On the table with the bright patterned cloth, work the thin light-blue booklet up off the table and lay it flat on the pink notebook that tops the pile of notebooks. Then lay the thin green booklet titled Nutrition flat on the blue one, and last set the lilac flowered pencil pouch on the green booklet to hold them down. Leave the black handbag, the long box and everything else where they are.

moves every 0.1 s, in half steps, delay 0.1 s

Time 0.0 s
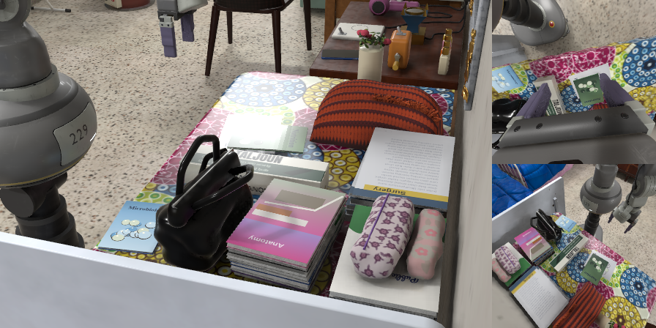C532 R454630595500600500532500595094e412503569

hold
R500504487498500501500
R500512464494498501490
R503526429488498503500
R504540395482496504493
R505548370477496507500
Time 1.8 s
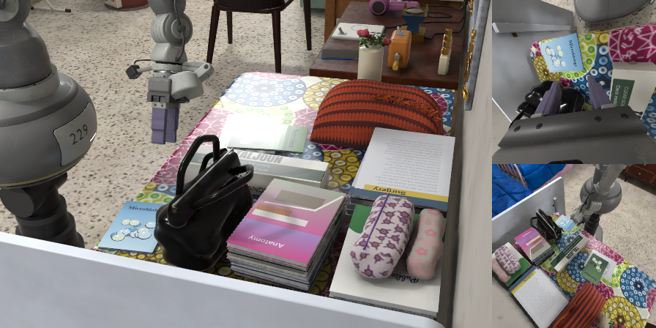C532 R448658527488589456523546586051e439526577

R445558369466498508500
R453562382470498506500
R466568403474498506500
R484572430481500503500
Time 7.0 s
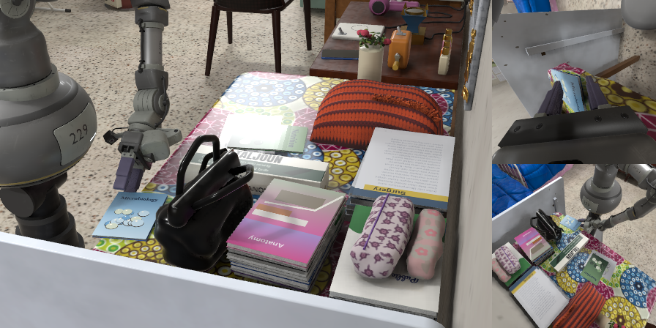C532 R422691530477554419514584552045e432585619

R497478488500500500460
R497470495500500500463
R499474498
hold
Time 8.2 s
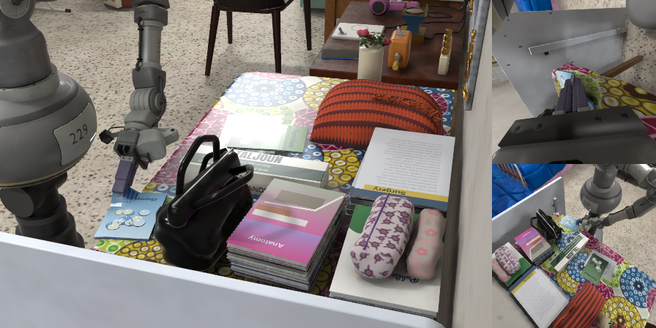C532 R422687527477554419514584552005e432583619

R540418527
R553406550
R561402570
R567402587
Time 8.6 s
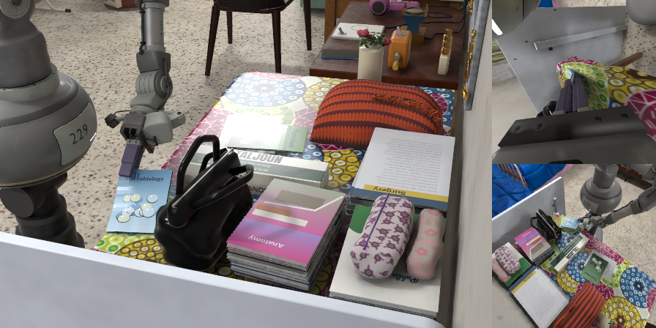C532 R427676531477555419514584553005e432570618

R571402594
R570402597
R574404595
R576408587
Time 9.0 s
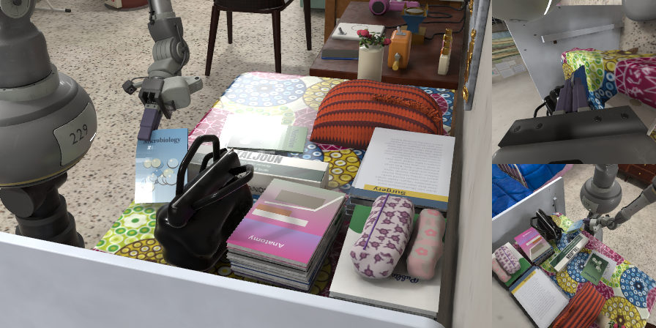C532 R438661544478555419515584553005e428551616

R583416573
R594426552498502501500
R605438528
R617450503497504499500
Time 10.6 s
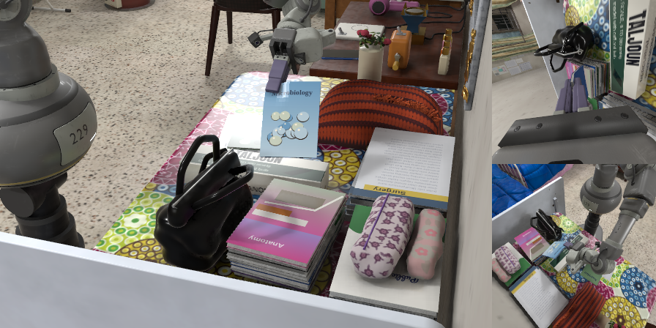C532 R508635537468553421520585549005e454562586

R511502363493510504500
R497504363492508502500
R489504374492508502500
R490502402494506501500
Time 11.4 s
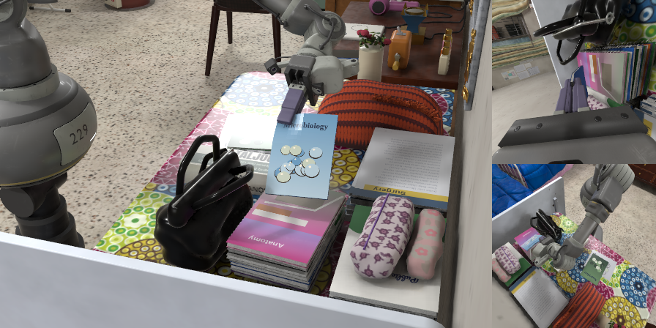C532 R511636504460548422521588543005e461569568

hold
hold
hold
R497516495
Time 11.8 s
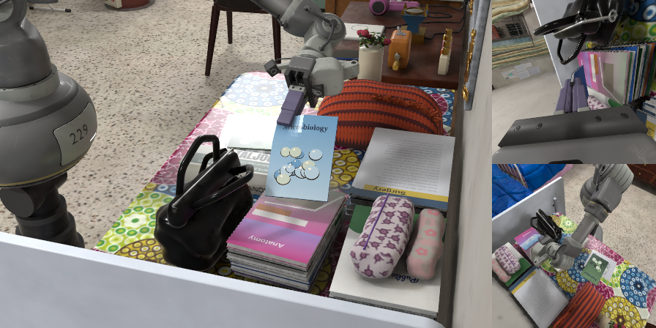C532 R511636503460547421521588542005e461569567

R493534486
R487564473
R484586463
R482600458
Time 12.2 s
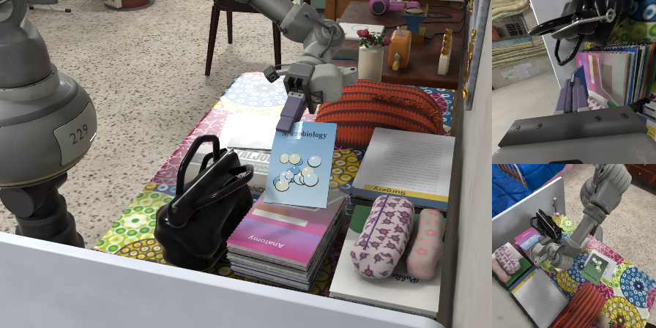C532 R510640502460547421521588542005e462572566

R483602457
R484590463
R487574473499500498520
R491550482
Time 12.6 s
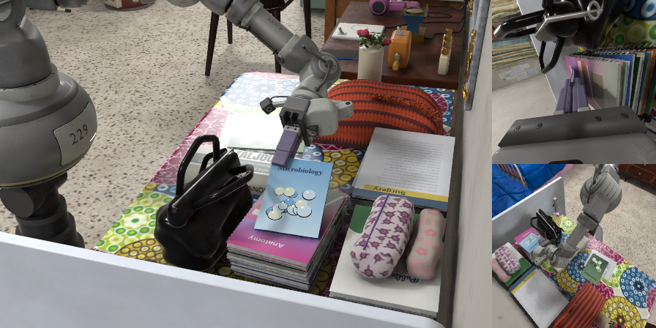C532 R508656495460547421521588542005e463582562

R495530489
R498514496
hold
hold
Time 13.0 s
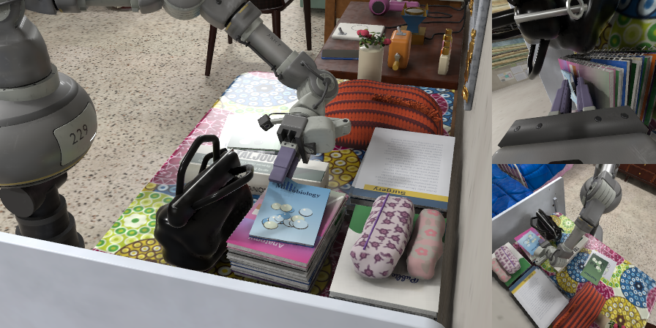C532 R507662493460547421521589541025e463587560

hold
hold
hold
hold
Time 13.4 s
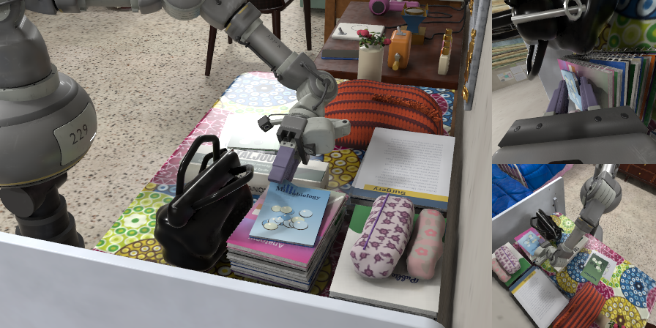C532 R506662493460547421521588541025e463587560

hold
R504498509
R511496522
R519494539503498501500
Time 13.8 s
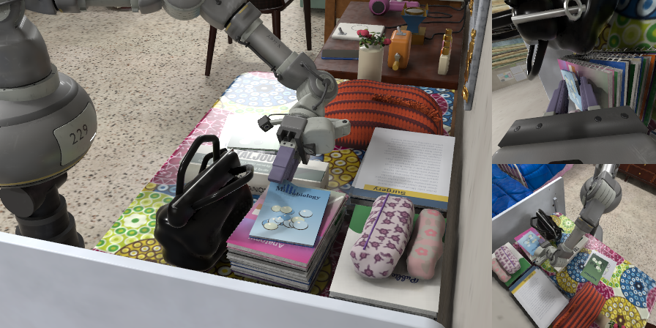C532 R507662493460547421521588541025e463587560

R526492552504492503500
R528484553509482505500
R524478548512472507500
R519474544517462507500
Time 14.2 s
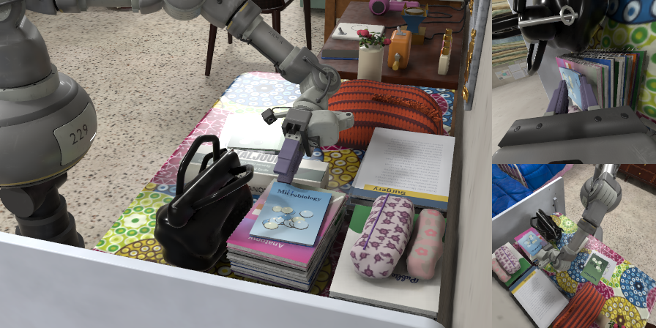C532 R510661500462548421519588544025e463587563

R515476544520458508500
R510484548520454510500
R504492554520454510495
R499502561521454512500
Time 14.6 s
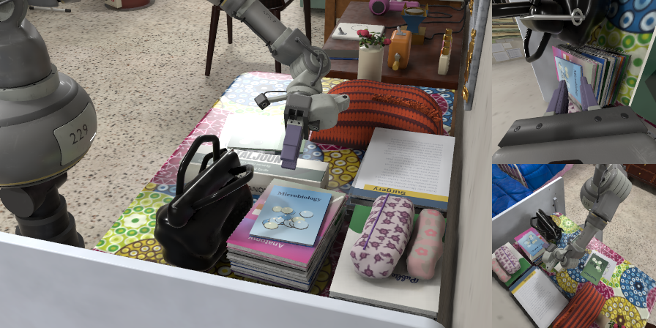C532 R513658507477554419505584554025e461575571

R496506564520454510500
R492510566522454509505
R493510568522454509490
R491510569523454511495
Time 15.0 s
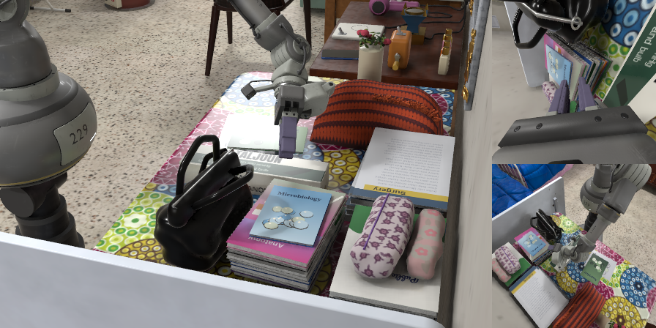C532 R513659516494562421486577562020e457564579

R491510569521454512500
R490512570521456512500
R491512571520454510496
R491512571520454510500
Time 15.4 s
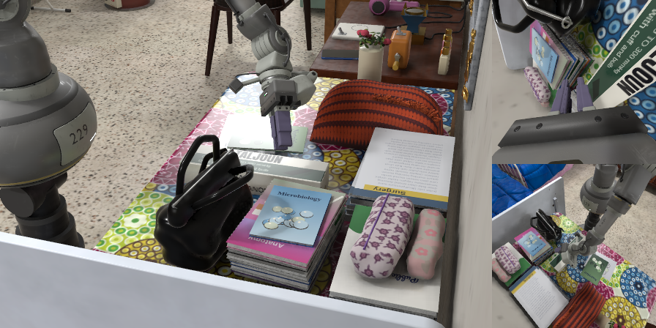C532 R511660526508570429465569564015e453555583

R491512571522454509500
R489512572523454511500
R489512572523456511497
R488510571521456512500
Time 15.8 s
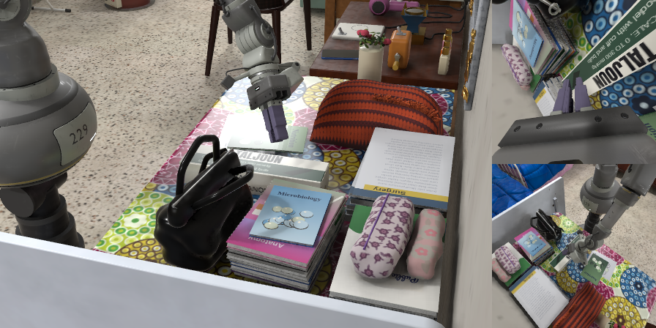C532 R510662538521578441446559560011e449548585

R489512572520456510495
R489512572520454510500
R489512572520454510500
R486514571520454510500
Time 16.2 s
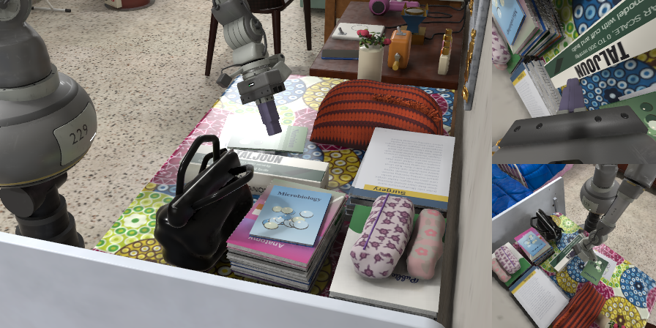C532 R508664549528585456430550551000e447543585

R486518567520456510500
R486530563520458510500
R486544558520460510500
R487562551518464509500
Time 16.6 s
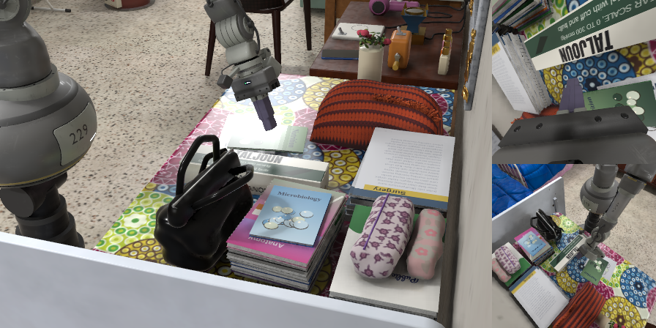C532 R506667560532591473417541537000e447540582

R489574546517466507500
R490576538514470506500
R490572529512474507500
R491556522509480505500
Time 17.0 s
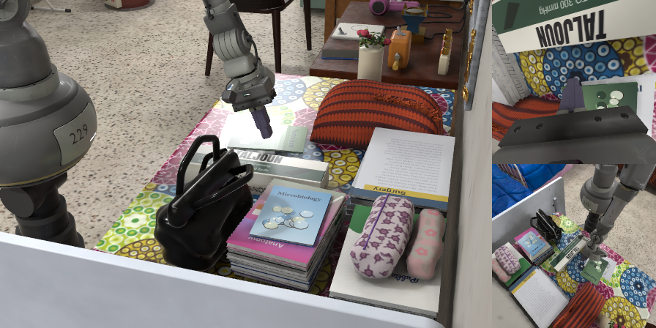C532 R505677567532594487409534524000e450546581

R495540516508486503500
R495522509
hold
R500504500
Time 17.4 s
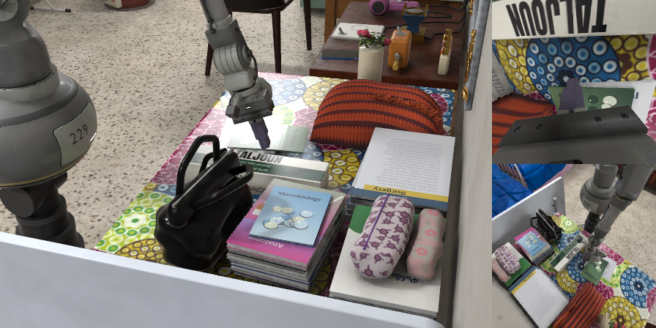C532 R503685570531595494406531517000e453551581

hold
hold
hold
R498506496
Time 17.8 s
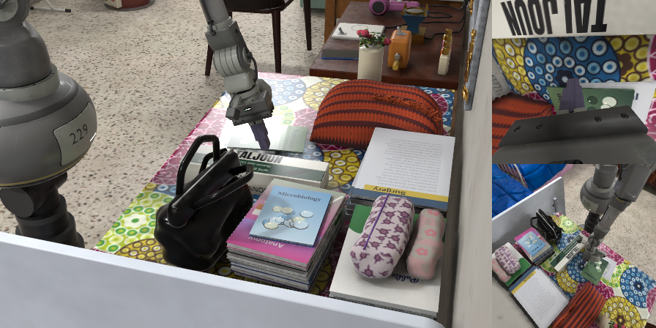C532 R503686570530595495406531517000e453552581

R497516495
R500522504
R502524521
R506518548
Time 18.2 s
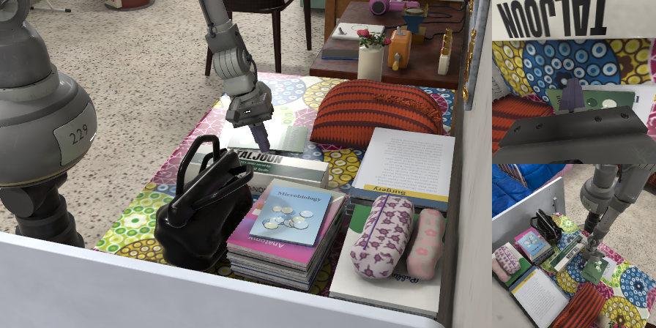C532 R503687570530595495406531517000e453554582

R508510565
R510500553
R516494528
R548486508
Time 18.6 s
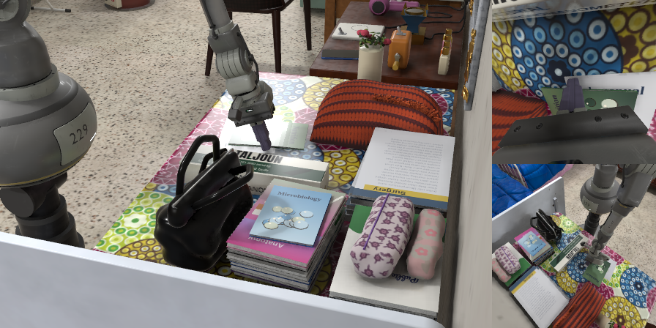C532 R504690578530595495406531517000e453556584

R587482504
R620482512
R633484517
R619488520
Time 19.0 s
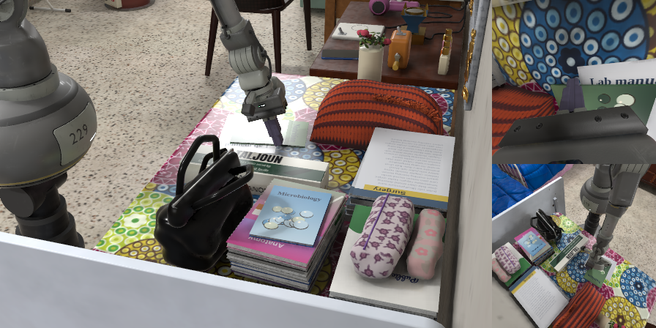C532 R514688579530595494406531516000e458558571

R595492516
R559496511
hold
hold
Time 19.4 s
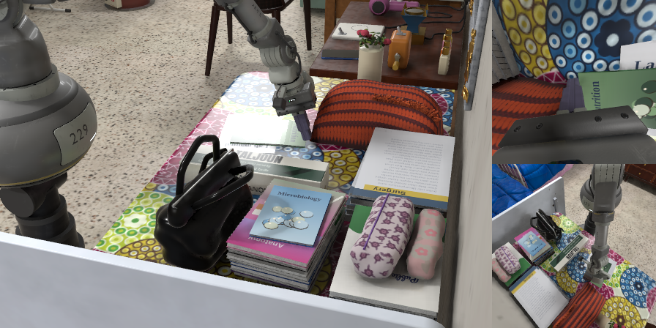C532 R531686582530595494406530517000e462568560

hold
hold
R502508499
R502518499
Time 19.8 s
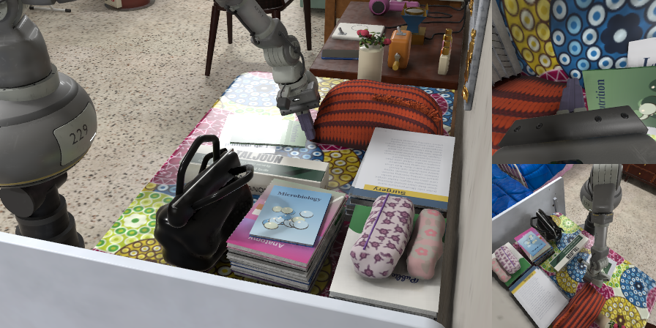C532 R532686583530595495406531517000e462569560

R492524502500502500500
R477524507500506500500
R452516515500512500500
R432508520500516500500
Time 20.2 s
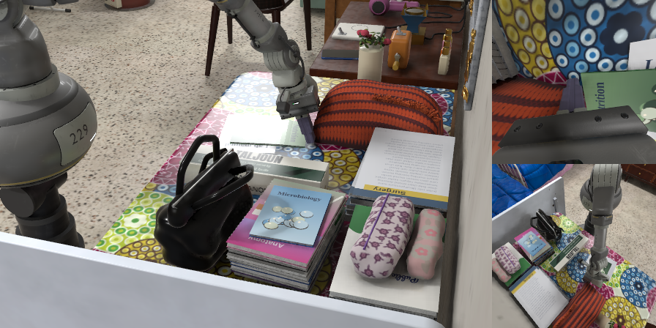C532 R531689583530595495406531517000e463571561

R422504523500520500500
R428504522499518503500
R453504512499514503500
R478502504
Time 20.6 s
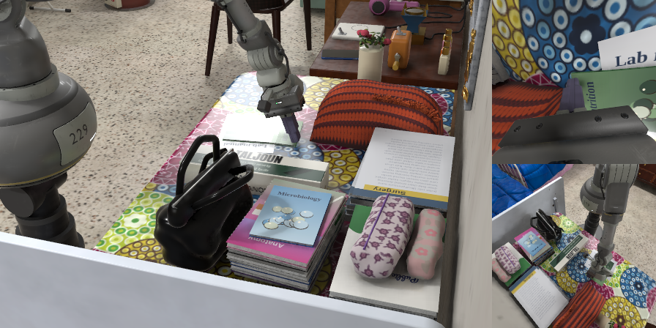C532 R521690586531595492409532526000e460564571

R496500500
R504498498
hold
hold
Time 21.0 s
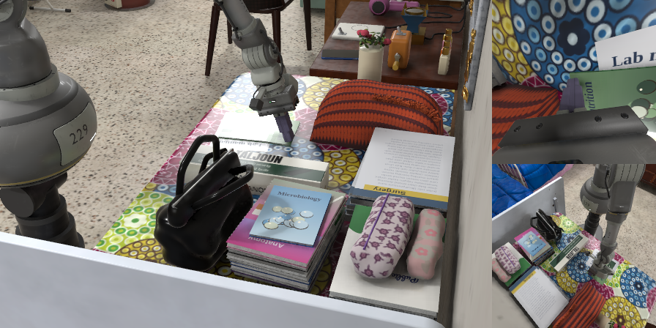C532 R519690586529595490409531529000e459563573

hold
hold
R516496492502496508500
R531494487505494515500
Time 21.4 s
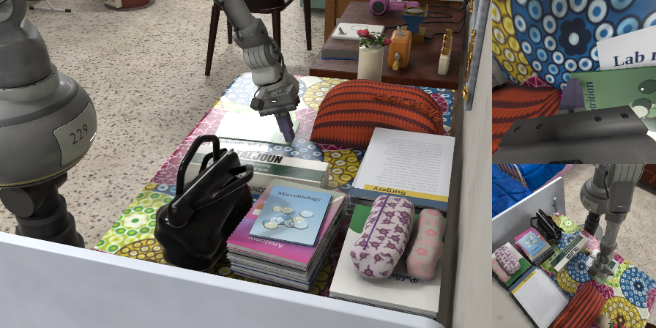C532 R519690586529595490409531529000e459564572

R534500483506494517500
R525508488
R511512495
R502514499
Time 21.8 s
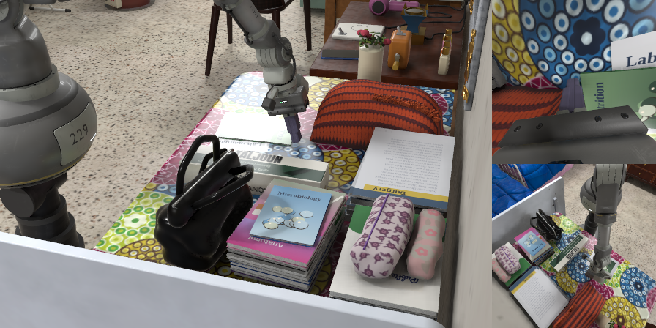C532 R524690584522597493406523527000e462568562

hold
hold
hold
R500500500
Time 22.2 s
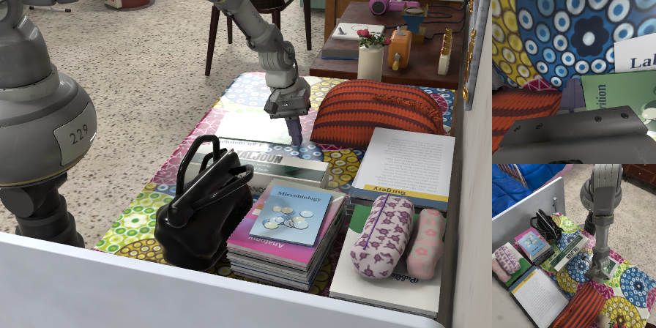C532 R524691584522597494406522527000e462570561

hold
hold
R496498502
R491496504
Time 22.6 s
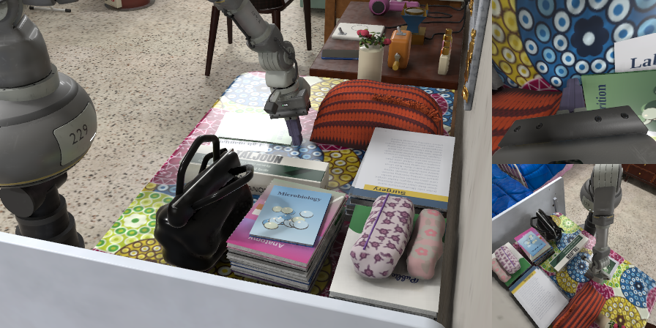C532 R524691584522597494406522527000e462570561

R476496510500502500500
R459496516500508500500
R446498522500512500500
R443498524500516500500
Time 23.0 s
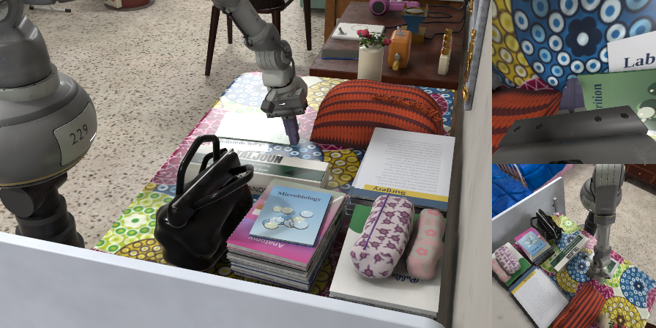C532 R521691585522597494407522528000e462568563

hold
R482498509
R498496501
R505494497
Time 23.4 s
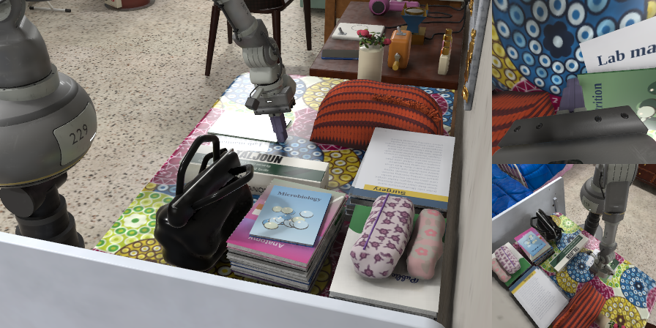C532 R514691588521597492409523534000e460564569

R505492497
hold
hold
hold
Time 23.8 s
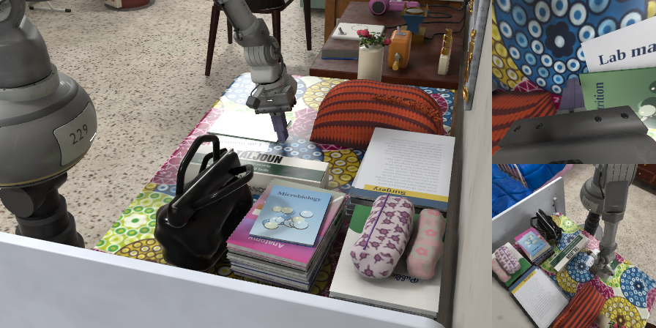C532 R515690588521597492409522534000e460564568

hold
R497500499
R489500501
R464500513500508500500
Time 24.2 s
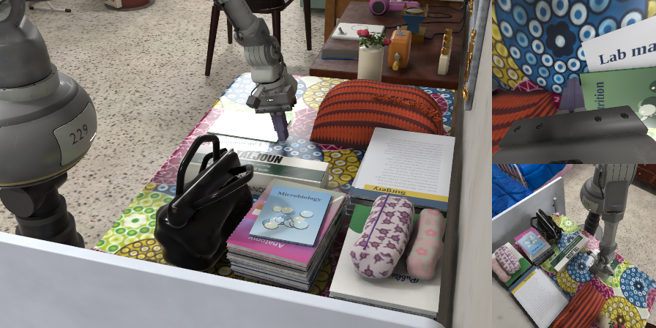C532 R515690588521597492409522534000e460564568

R436500529500516500500
R411500546500524500500
R397500557500528500500
R393498564500532500500
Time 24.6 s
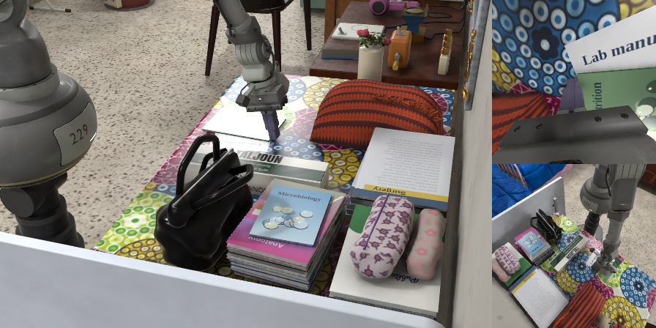C532 R508690591521597491411522540000e458560575

R398500564498532501500e451476595
R425498548e464486567
R456500528498514501500
hold
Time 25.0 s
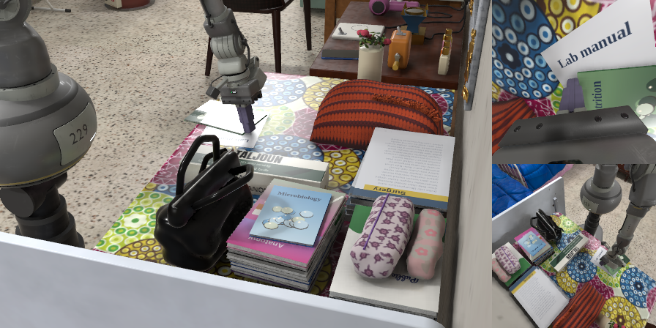C532 R492690601519597488419523553000e450556590

hold
hold
hold
R499502498509500513500
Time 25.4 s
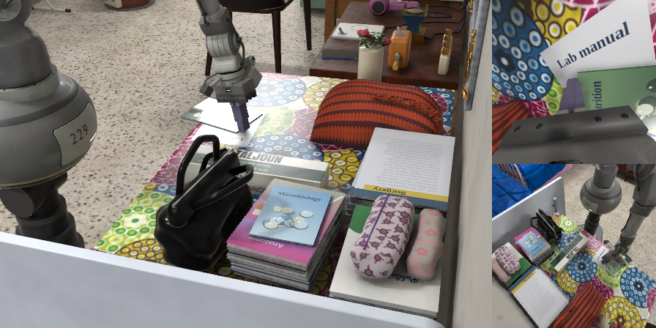C532 R490690602519597487420523555000e449556592

R499504498517500525500
R501506497524500535500
R504504498527500538500
R503504501523500529500
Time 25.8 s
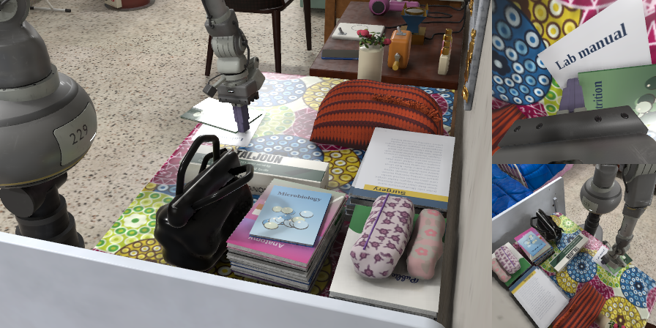C532 R490691602509599492418512556000e455557580

hold
hold
hold
hold
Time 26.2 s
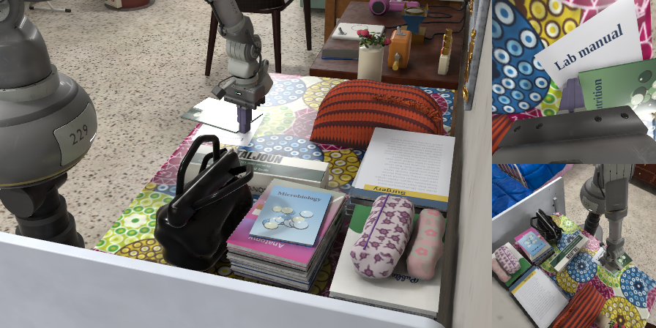C532 R490691602497600502418496557000e460562566

hold
R500504500500500500519
R502506499500500500538
R508506494
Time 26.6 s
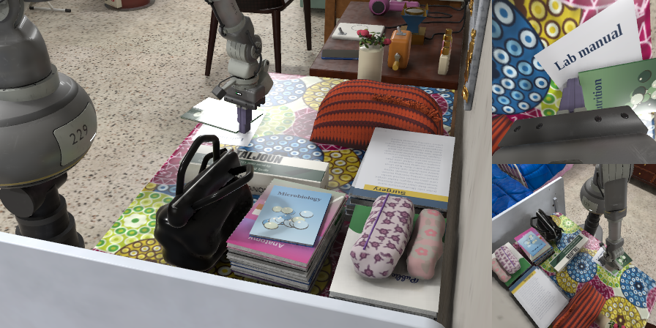C532 R490691602497600502418496557000e460562565

R514504488500500500540
R522504485500500500540
R524504481500500500540
R524506481499500498522
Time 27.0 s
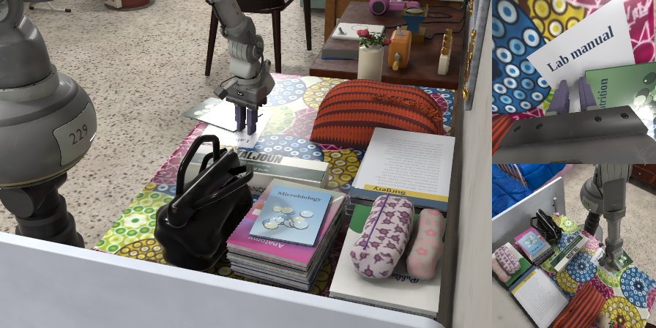C532 R492691601497600502418496557033e461563564

R522506482
R518506487
hold
hold
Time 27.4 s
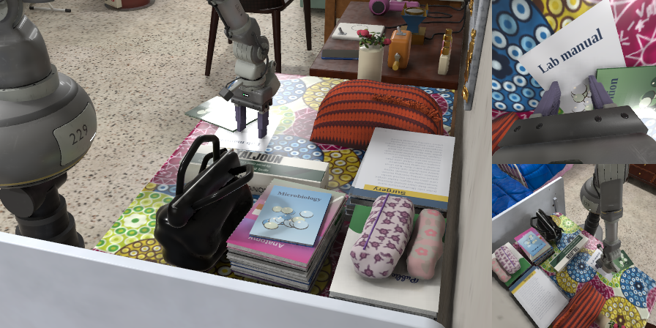C532 R495691599498600502418497557055e461564563

hold
R501496497
R501486497
R496472502497500499500
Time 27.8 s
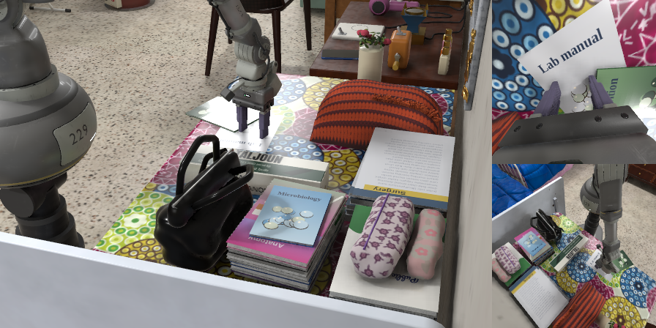C532 R496691598498600502418497557055e461564562

R489462510495500494500
R468464531485500483500
R450474552478502473500
R432480567472502465500
